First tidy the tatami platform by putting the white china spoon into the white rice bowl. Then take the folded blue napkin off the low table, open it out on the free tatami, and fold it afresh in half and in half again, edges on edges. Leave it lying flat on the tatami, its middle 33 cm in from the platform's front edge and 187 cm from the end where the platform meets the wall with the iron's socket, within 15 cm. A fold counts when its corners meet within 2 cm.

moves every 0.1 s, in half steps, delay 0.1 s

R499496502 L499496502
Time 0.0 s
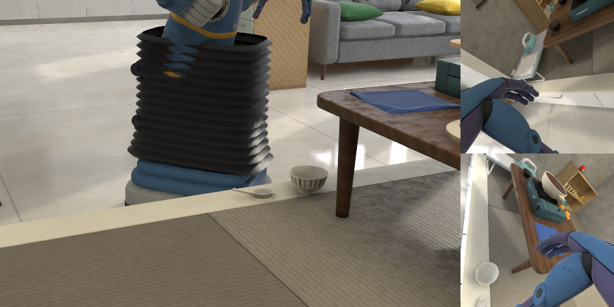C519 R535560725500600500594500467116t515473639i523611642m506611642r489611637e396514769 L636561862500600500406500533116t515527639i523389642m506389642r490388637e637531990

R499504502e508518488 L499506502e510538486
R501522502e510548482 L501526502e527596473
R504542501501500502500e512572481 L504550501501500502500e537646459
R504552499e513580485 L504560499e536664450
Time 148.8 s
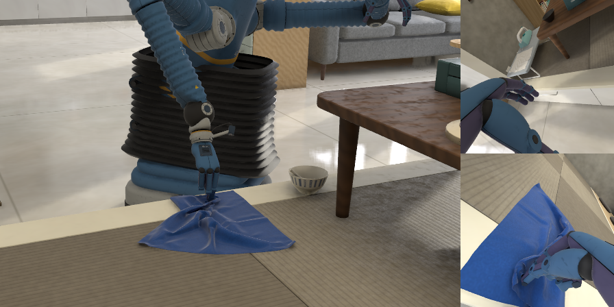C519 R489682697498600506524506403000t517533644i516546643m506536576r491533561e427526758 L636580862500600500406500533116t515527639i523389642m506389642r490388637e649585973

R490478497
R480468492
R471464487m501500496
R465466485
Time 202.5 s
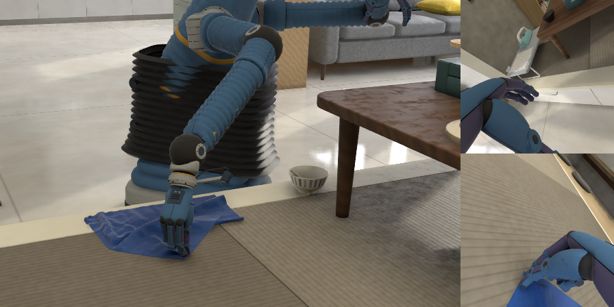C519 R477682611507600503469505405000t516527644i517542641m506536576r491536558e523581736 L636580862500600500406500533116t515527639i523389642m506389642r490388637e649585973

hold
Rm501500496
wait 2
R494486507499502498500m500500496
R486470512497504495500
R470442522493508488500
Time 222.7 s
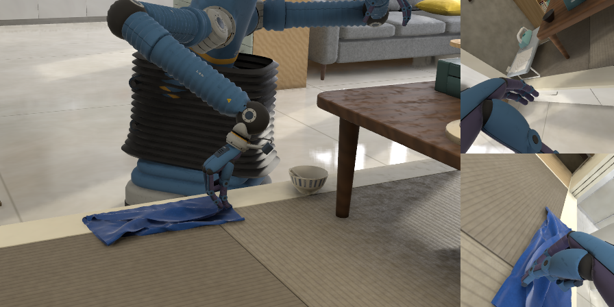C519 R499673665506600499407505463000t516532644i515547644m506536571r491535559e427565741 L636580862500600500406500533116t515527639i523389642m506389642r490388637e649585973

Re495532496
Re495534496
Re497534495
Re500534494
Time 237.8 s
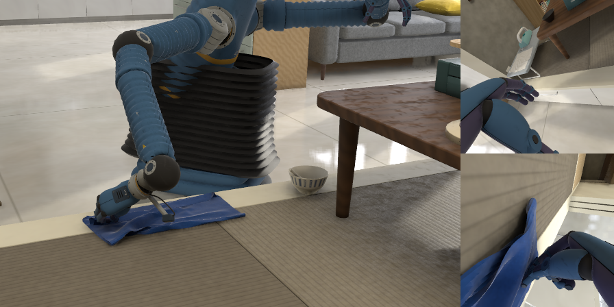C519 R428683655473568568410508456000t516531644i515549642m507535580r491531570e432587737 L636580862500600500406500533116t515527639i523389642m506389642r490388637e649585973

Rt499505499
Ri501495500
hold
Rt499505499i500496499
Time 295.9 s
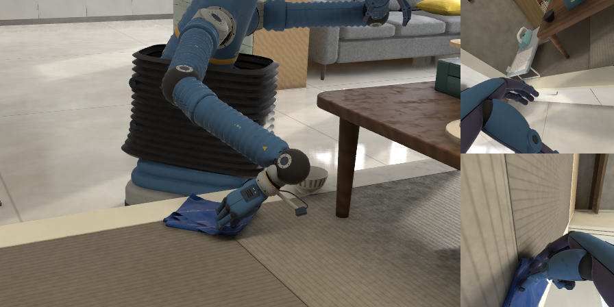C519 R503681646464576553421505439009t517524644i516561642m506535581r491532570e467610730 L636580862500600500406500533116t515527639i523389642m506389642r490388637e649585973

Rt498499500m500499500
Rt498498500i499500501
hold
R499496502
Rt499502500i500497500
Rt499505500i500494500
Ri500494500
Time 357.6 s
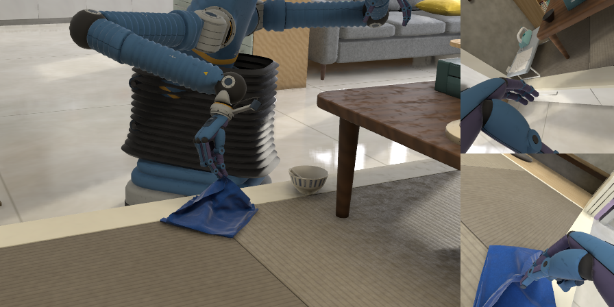C519 R496657676524594476421504438000t516529644i516544644m506535576r491535558e397576758 L636580862500600500406500533116t515527639i523389642m506389642r490388637e649586973

R479516548473512479500
R478520546473512479500
R480528544472512481500
R483536543472512481500e486518511
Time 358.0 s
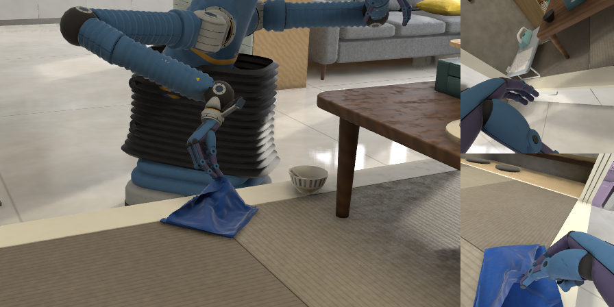C519 R492661684534583455417505445000t516529644i516544644m506535576r491535558e388575766 L636580862500600500406500533116t515527639i523389642m506389642r490388637e649586973

R487538538474512482500e490538505
R487532529479510485500e482566511
R492524520484508491500e476586516
R493520515487506494500e480596519
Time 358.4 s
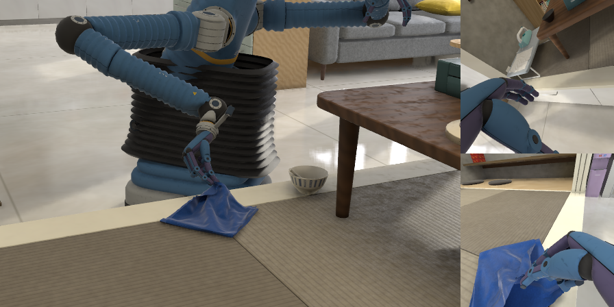C519 R490668690539570439413505451000t516529644i516544644m506535576r491535558e384582769 L636580862500600500406500533116t515527639i523389642m506389642r490388637e649586973

R495520515487506494500e483600522
R495520515488506492500e487592523
R496518513490504493500e491584524
R497514511491504495500e493574523 Le499502496
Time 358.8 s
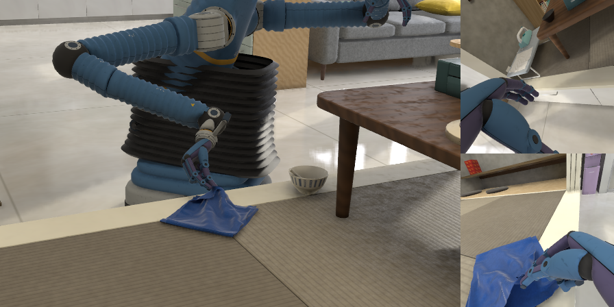C519 R489673692539562432411505454000t516529644i516544644m506535576r491535558e379602775 L636580862500600500406500533116t515527639i523389642m506389642r490388637e649586973

R497506510493502496500e498546514
Re504516501
R499498502500500500500
hold
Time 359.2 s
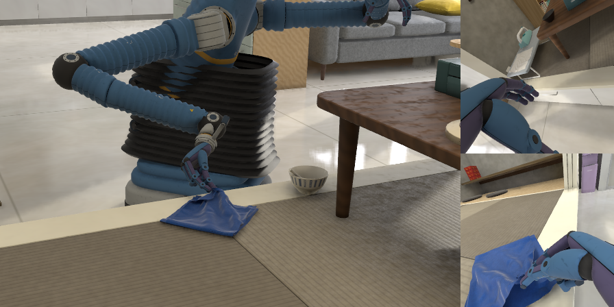C519 R489674694540558429411505455000t516529644i516544644m506535576r491535558e377612779 L636580862500600500406500533116t515527639i523389642m506389642r490388637e649586973

hold
hold
hold
hold
hold
Rm500500496
hold
hold
hold
Rm501500496
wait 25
R497500503
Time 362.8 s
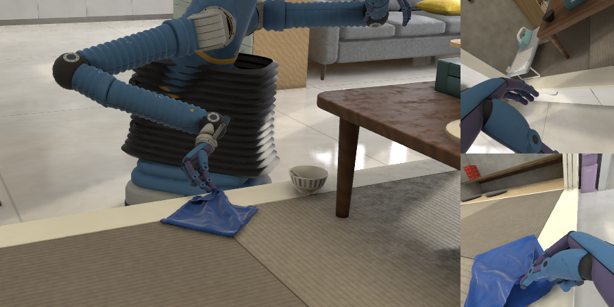C519 R489675694539559429411505455000t516529644i516544644m506535575r491535558e377612779 L636580862500600500406500533116t515527639i523389642m506389642r490388637e649586973

R494502505498500499500e504512501
R491508508496500499500e494524513
R490514512495500496500e495532517
R490516514495500496500e496536520
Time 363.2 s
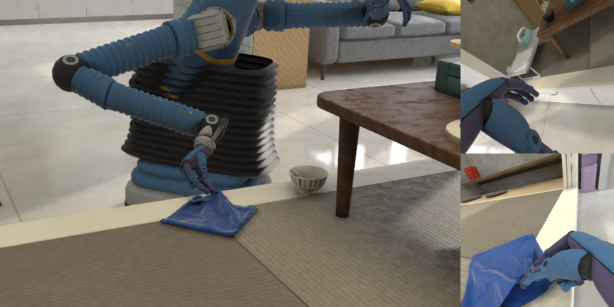C519 R487676695540557428411505455000t516529644i516544644m506535575r491535558e377614781 L636580862500600500406500533116t515527639i523389642m506389642r490388637e649586972

R488516513494500498500e494534521
R488512511494500498500e498536520
R488514511e496532520
R493508508497500497500e500526515
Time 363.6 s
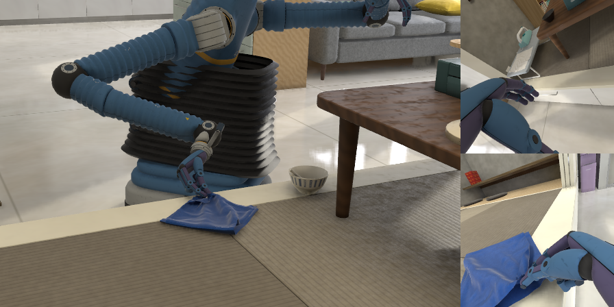C519 R485680697540554426411505455000t516529644i516544644m506535575r491535558e375621786 L636580862500600500406500533116t515527639i523389642m506389642r490388637e649586972

Re500516508
R497500503
hold
R499496502
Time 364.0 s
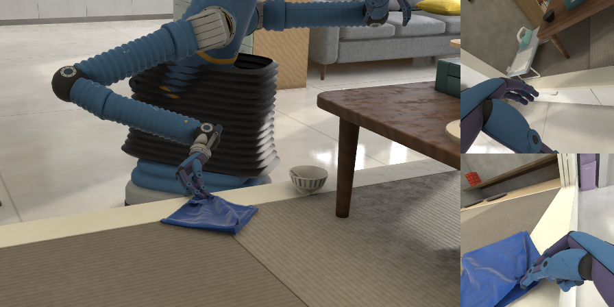C519 R485682698541553426411505455000t516529644i516544644m506535575r491535558e374625789 L636580862500600500406500533116t515527639i523389642m506389642r490388637e649586973

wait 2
Rt499508500i501491496m500500497r500500501
Rt499503500i500501498m500499500r500498505
Rt499497500i500512499m500499504r500499508
Rt499494500i500515499m500499504r500497510
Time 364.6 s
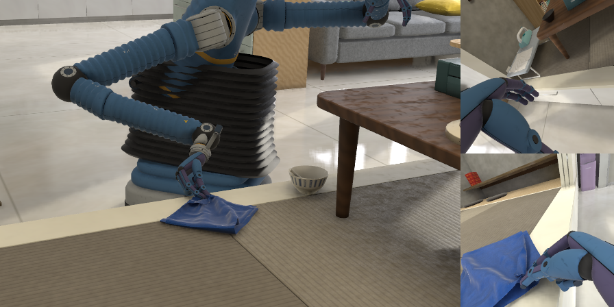C519 R485682698541553426411505455000t516529644i515545643m506535576r491534561e374625789 L636580862500600500406500533116t515527639i523389642m506389642r490388637e649586973

Ri500514500m500500503r500498508
Ri500506500m500500502
hold
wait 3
R497494503
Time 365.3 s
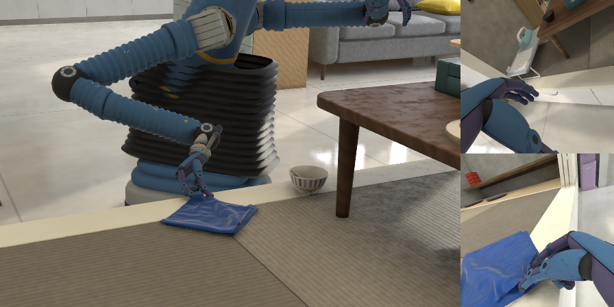C519 R485682698541553426411505455009t516523645i516560642m506534580r491532571e374625789 L636580862500600500406500533116t515527639i523389642m506389642r490388637e649586973

R493492508
R485486514503496503500
R476480516507492504500
R466472509512486508500
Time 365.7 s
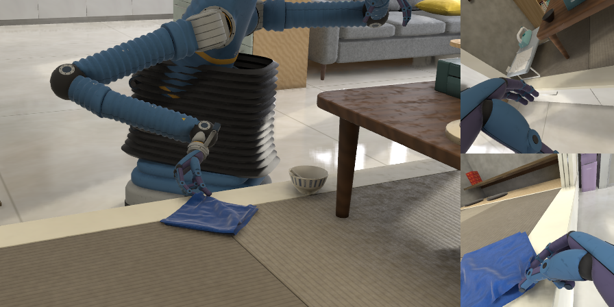C519 R483680700542555427412505453009t516523645i516560642m506534580r491532571e372624791 L636580862500600500406500533116t515527639i523389642m506389642r490388637e649586973

R459466498516482509500
R457462491517478512500
R457464489517480512500
R469470493514484508500
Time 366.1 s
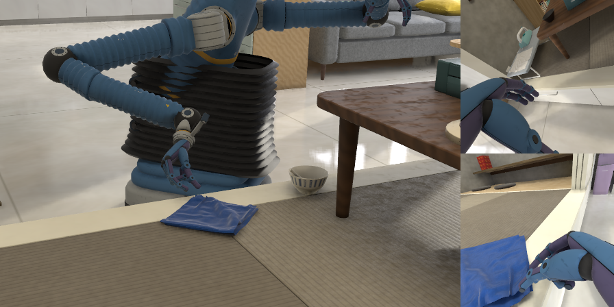C519 R475675700546566440418505442009t516523645i516560642m506534580r491532571e365612798 L636580862500600500406500533116t515527639i523389642m506389642r490388637e649586973

R480480496509490505500
R490488499503494503500m500500501
Rt499500499
Rm500500502
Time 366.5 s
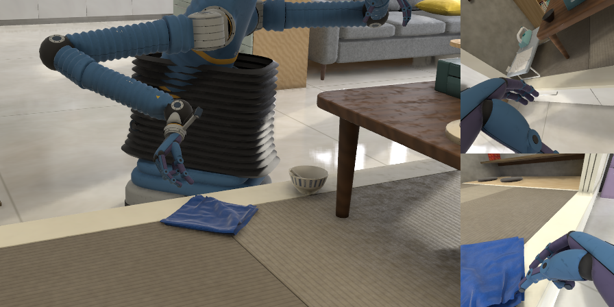C519 R471672699547571447422505437009t516523644i516560642m506534580r491532571e362602801 L636580862500600500406500533116t515527639i523389642m506389642r490388637e649586973

Rt499499499
hold
R499496502499500502500t499503499i499497500
R499496502496498505500t499505498i499496500
R498498501494496513500t499505498i500495500
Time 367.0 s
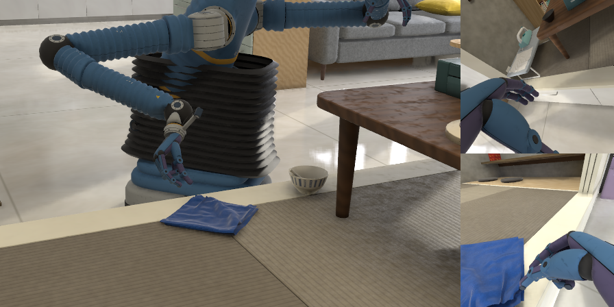C519 R471672699547571447422504437004t517528644i515559642m506534580r491532571e362602801 L636580862500600500406500533116t515527639i523389642m506389642r490388637e649586973

R493500504490494520500t499505498i500495500m500500501
R490502505488494526500t498504498i500495500
R488500505486494527500t498502499i500494500
R489500503485492529500i500494500
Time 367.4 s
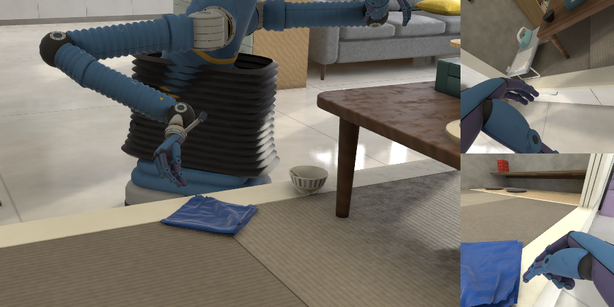C519 R469673699538573444426488434000t517540643i515554643m506534581r491532571e363599799 L636580862500600500406500533116t515527639i523389642m506389642r490388637e649586973

R491502503487492529500i500494499
R491502503487492528500t498500499
R490502505487492528500t499504499i501494497m500500498r500500498
R493502504489494524500m500500497r500500496
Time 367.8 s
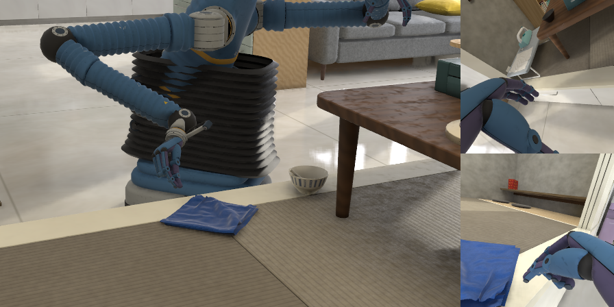C519 R466674700526575439435467432000t516539643i515551643m506534581r491532571e365595795 L636580862500600500406500533116t515527639i523389642m506389642r490388637e649586973

R495500503491496516500m500500497
R495498503495498509500m500500497r500500496
R498496501t499503499i500495498m500500497r500501497
hold
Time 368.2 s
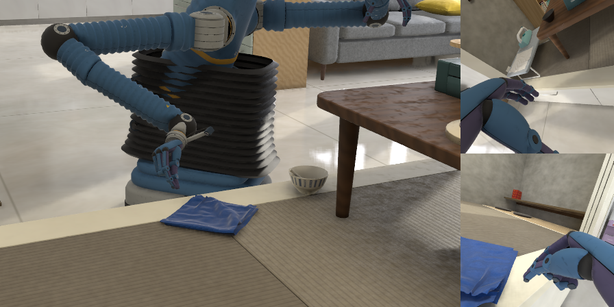C519 R465675700520574435441457432000t517540643i515551643m506535580r491532565e366592792 L636580862500600500406500533116t515527639i523389642m506389642r490388637e649586973

Rt499502499m500500497r500501499
hold
Rt499501499i501496499m500500498
R508494500501498502500t499496499i501500499r500499501
R520492496507496506500t499487500i500507500m499499501r500499504
R538490491513492512500t499480500i500511500m499499502r500499506
R552488486518488518500t498481500i499510500r500499505
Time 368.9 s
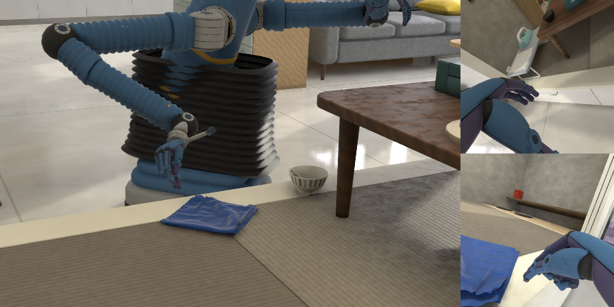C519 R467675699519575437442457431000t517539643i515553642m506535580r491532566e368591789 L636580862500600500406500533116t515527639i523389642m506389642r490388637e649586973

R561484485520486518500e541480441
R563484484520486518500e543486442
R563484484521486519500e547488441
R561486485520486518500
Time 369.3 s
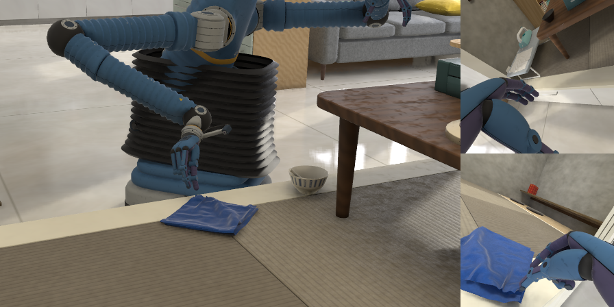C519 R479673697514585450455460420008t516525644i515563643m505534581r491531570e375587779 L636580862500600500406500533116t515527639i523389642m506389642r490388637e649586972

R545488489514490515500
R529490494510494509500t499495499
hold
R504494501
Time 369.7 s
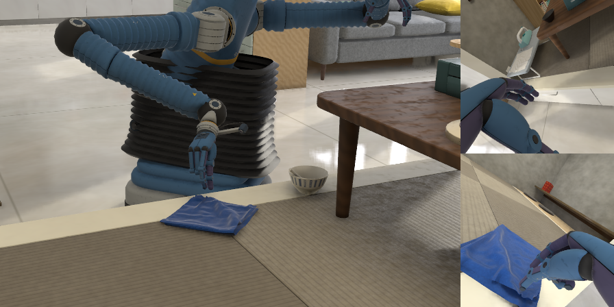C519 R488672695508592461465466413008t516525644i515564643m505534581r491531570e383584770 L636580862500600500406500533116t515527639i523389642m506389642r490388637e649586972

hold
R500496500500498500500
hold
hold
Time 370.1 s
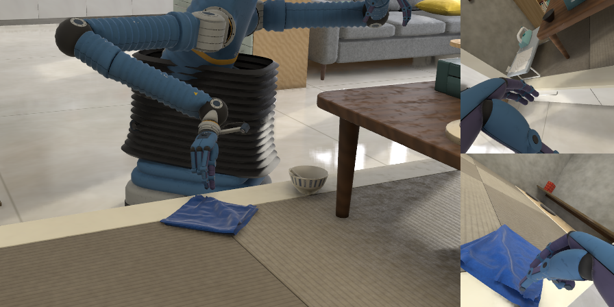C519 R489672694508592462466466412009t516525644i515564643m505534581r491531570e383584770 L636580862500600500406500533116t515527639i523389642m506389642r490388637e649586973

hold
R499496502t499495500
hold
R499500502
R499504502t499498500
R499512502
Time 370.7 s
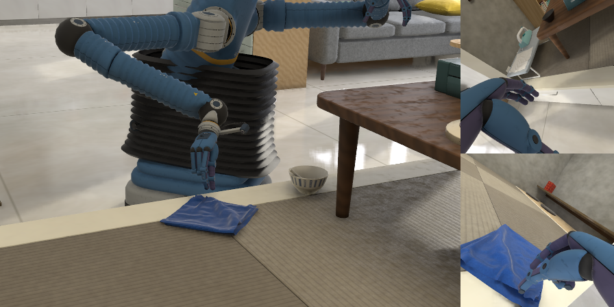C519 R489673695508592462466466412012t516521644i515564643m505534581r491531570e383584770 L636580862500600500406500533116t515527639i523389642m506389642r490388637e649586972

R499520502
R498524499m500501499
R496522499
R497512495
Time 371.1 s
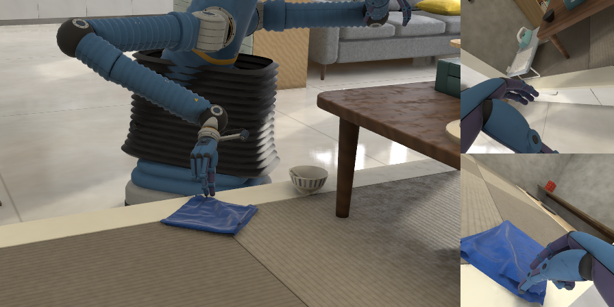C519 R489678694508592462466466412013t515521644i515564643m505534581r491531570e385585768 L636580862500600500406500533116t515527639i523389642m506389642r490388637e649586972

R497504491
R495500488
R495496488t499500500i500499500e504508495
R497494491
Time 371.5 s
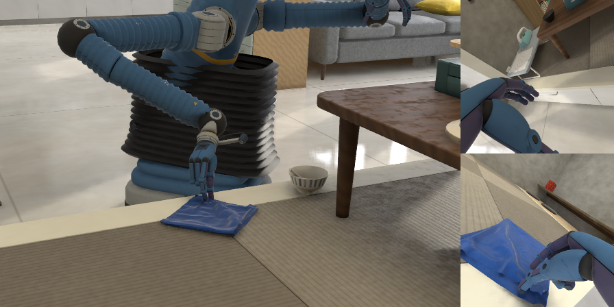C519 R488680692508592462466466412013t515521644i515563643m505534581r491531570e385585767 L636580862500600500406500533116t515527639i523389642m506389642r490388637e649586973

R495496494
Ri500499500m501500500
hold
Ri500498500
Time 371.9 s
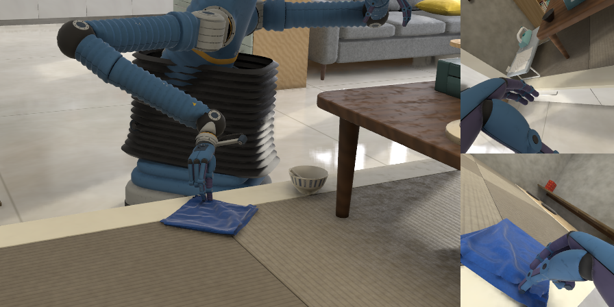C519 R488680691508592462466466412012t515521644i515563643m506534581r491531570e385585768 L637580862500600500406500533116t515527639i523389642m506389642r490388637e649586973

hold
Rt499500500
R500494500
R500494500505500497500
R499496498512500495500
R495498494521500492500
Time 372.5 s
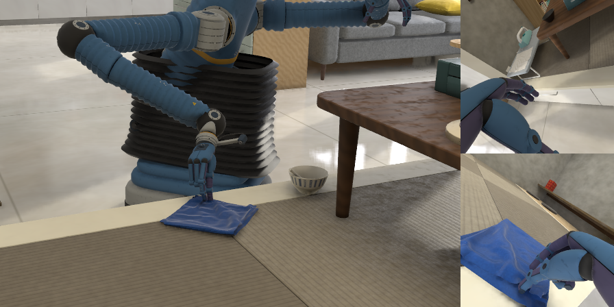C519 R488680691508592463466467412011t515522645i515562643m506534581r491531570e385585768 L636580862500600500406500533116t515527639i523389642m506389642r490388637e649586973

R495498494526500489500
R496498493528502490500
R495498494524500490500
R497496495517500493500e500504500
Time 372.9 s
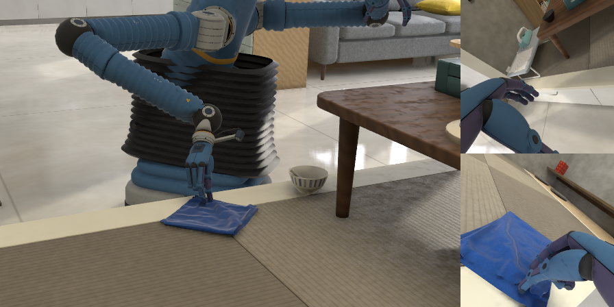C519 R488681690514597479464486408011t515522645i515562643m506534581r491531570e383584769 L636580862500600500406500533116t515527639i523389642m506389642r490388637e649586973

R498494499510500495500
hold
hold
hold
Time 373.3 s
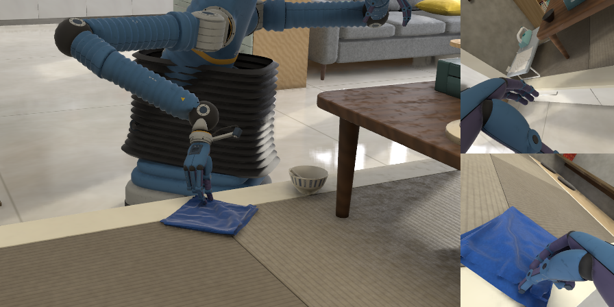C519 R488681690518598488464495407011t515522645i515562643m506534581r491531570e382584770 L636580862500600500406500533116t515527639i523389642m506389642r490388637e649586973

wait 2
Rt499502500i500497500
Rt499505500i500494500
Ri500493500
Rt499504499i500493499
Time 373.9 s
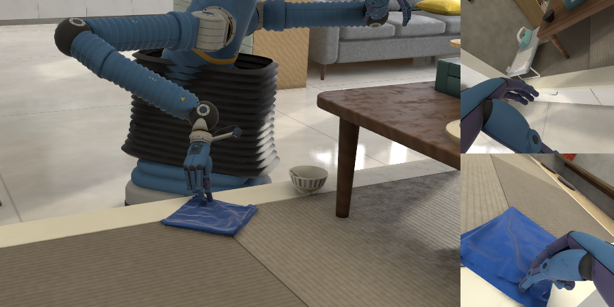C519 R488681690518598488464495407006t516525645i515558643m506534581r491531570e382584770 L636580862500600500406500533116t515527639i523389642m506389642r490388637e649586973

Rt499504499i500493499
Rt499505499i500494499
Rt499505500i500495500
Rt499505499i500495500
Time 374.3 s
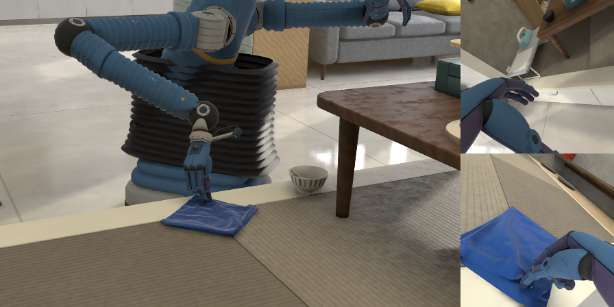C519 R488681690518598488464495407000t516530644i515550642m506535581r491531570e382584770 L636580862500600500406500533116t515527639i523389642m506389642r490388637e649586973

Rt499505499i500495500
Rt499505499i500495500
Rt499505499i500494499
Ri500495499
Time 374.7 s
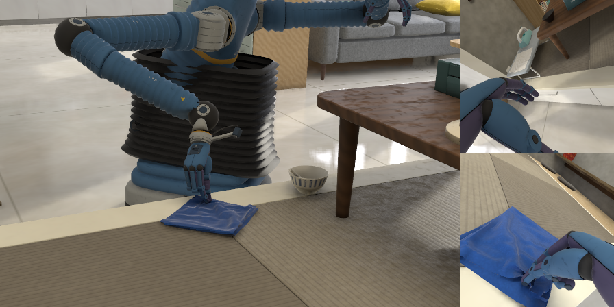C519 R488681690518598488464495407000t516534644i515546643m506535581r491531570e382584770 L636580862500600500406500533116t515527639i523389642m506389642r490388637e649586973

Rt498505499
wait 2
Rt499505499
hold
Rt499503500i501493497
Rt499507499i502489495m500500496r500501497
Rr500500496
Rm500500496r500500496
Rm501500496r500501496
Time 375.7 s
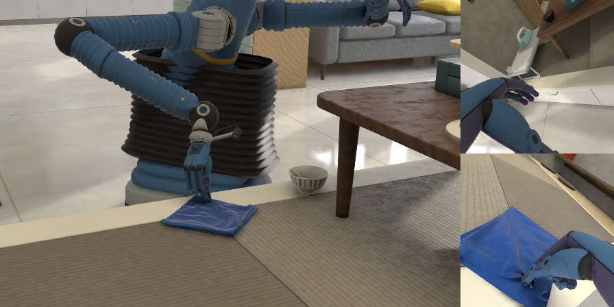C519 R488681690518598488464495407000t516534644i515544643m506535579r491532567e382584770 L636580862500600500406500533116t515527639i523389642m506389642r490388637e649586973

Rr500501496
Rm500500496r500501496
Rm500500496r500501497
Rr500501497
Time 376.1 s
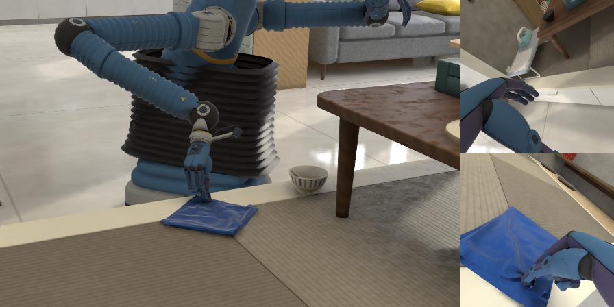C519 R488681690518598488464495407000t516534644i515545643m506536578r491533562e382584770 L636580862500600500406500533116t515527639i523389642m506389642r490388637e649586973

R500494500501500502500m500500496r500502498
R502490499503502503500
R507482496505506504500
R511474491510510509500m500500496
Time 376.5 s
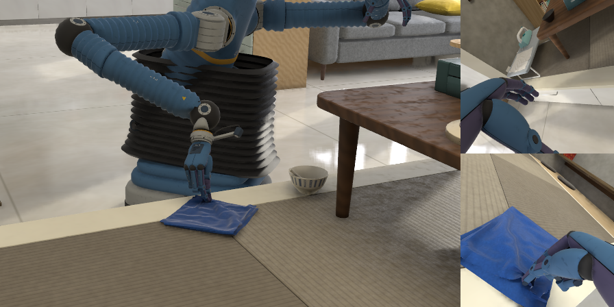C519 R488680690516598489463496407000t516534644i515545643m506536577r491535560e383584770 L636580862500600500406500533116t515527639i523389642m506389642r490388637e649586973

R514468488513514512500
R517468484516516515500
R518470480515516519500
R519472479516516522500t499506500i501494497m500500496
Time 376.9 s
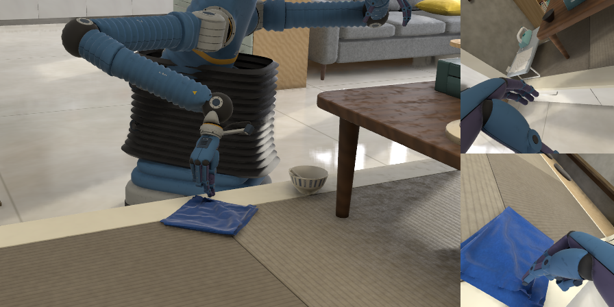C519 R491674687507600498454501411000t516534644i515545643m506536576r491535560e390583763 L636580862500600500406500533116t515527639i523389642m506389642r490388637e649586973

R519474479516516522500i501495497r500499501
R519474479515516519500t499507499i501494496r500499502e566514449
R516478482514512517500t499505499i501496497r500499501e556516459
R510484486509508513500i501496498r500500501
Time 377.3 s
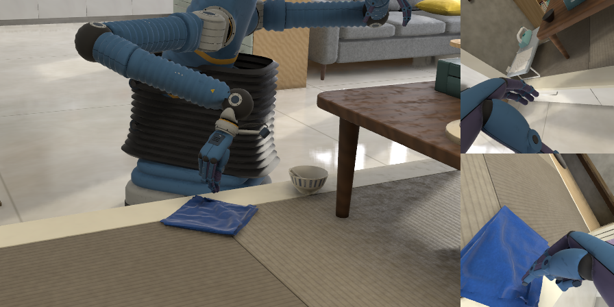C519 R494670683493599509444503418000t516534644i515545643m506537575r491534561e401584753 L636580862500600500406500533116t515527639i523389642m506389642r490388637e649586973

R504490495506504508500t499503500i501496498m500499497r500500501
R502490499501502502500m500499498r500499502
hold
Rt499503499m500499498
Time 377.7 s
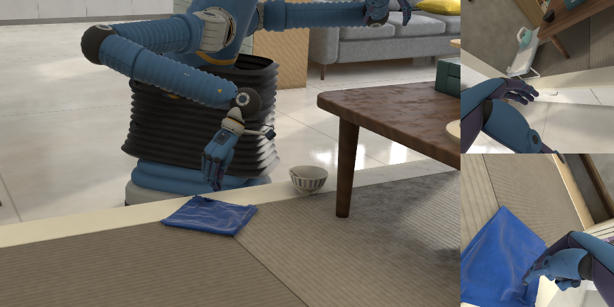C519 R495669682488598513441504419000t516534644i515546643m506536575r491533563e406585750 L636580862500600500406500533116t515527639i523389642m506389642r490388637e649586972

Ri500496498
R499496502
hold
R498496501498500499500t499500500i500498499m500499499r500500501
R494496505495502496500t499493500i500506500m500499501r500499504
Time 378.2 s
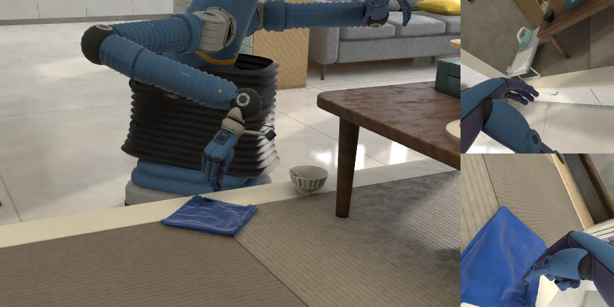C519 R495669682488599513441503419000t516535644i515547643m506536575r491533563e407585750 L636580862500600500406500533116t515527639i523389642m506389642r490388637e649586972

R489498507489506488500t499486500i500514500m500498504r500499506
R484502512483508480500t499485500i500517500m499499505r500499506
R479504515478510477500m499500503
R478504518476512476500m500501502
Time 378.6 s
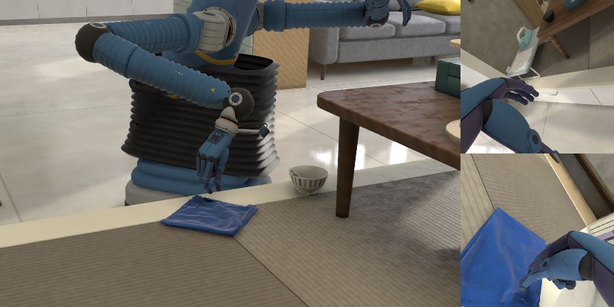C519 R492670683498600504438502422009t516524644i515562643m506534580r491532570e402585753 L636580862500600500406500533116t515527639i523389642m506389642r490388637e649586972

R478506518476512474500m500500501e455506537
R478506516476512474500e455510537
R478506516476510474500e457508537
R480506519476510474500e462508537
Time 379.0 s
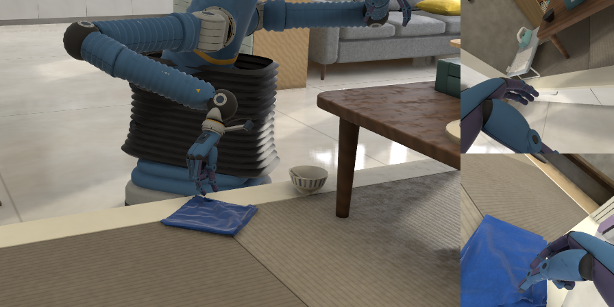C519 R489672685516598486431501427013t516522644i515565643m505534581r491532570e391585762 L636580862500600500406500533116t515527639i523389642m506389642r490388637e649586973

R478508518476512476500e464514535
R480508517476512476500
R480506517476510474500
R480508517476510474500
